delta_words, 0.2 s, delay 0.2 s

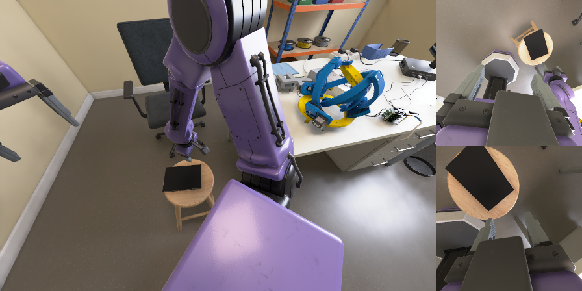R -119 537 378, 3 97 22, 35 -22 91, 60. L -348 213 193, 0 100 0, 52 0 85, 94. Camera 1234, 0 79 62, 100 0 0

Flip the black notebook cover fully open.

R left 13 down 26 near 13 tipaway 4 ccw 4 tipright 1 L left 2 near 1 tipaway 0
